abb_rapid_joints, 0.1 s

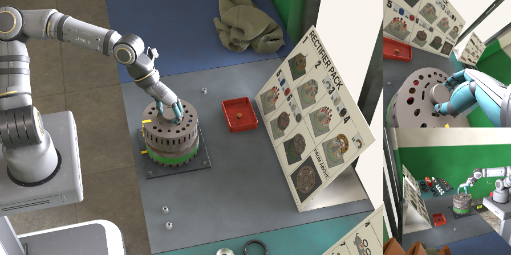R joints 88 -54 75 121 38 48 24, 443 -5 151, 0 0 -100, 65 -76 0, 36, tips 11 13 105, 21 64 106, 6 61 106. Torso joints 494. Base. Camera 315 -1001 1279, 12 64 -76, 98 -21 -2
MoveAbsJ [87.9,-54.0,74.8,121.2,37.7,48.2,24.1], vmax, fine, tool0;
g_MoveTo 36.2;
Set_thumb [10.7,13.5,104.8];
Set_index [20.7,63.5,105.9];
Set_middle [5.9,60.9,105.9];
Set_torso [494.3];
Set_base [0.0,0.0,0.0];

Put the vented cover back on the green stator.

MoveAbsJ [86.2,-52.6,73.8,123.9,40.0,45.1,20.8], vmax, fine, tool0;
g_MoveTo 20.8;
Set_thumb [14.7,41.5,97.8];
Set_index [18.7,45.5,101.9];
Set_middle [4.9,50.9,102.9];
Set_torso [495.4];
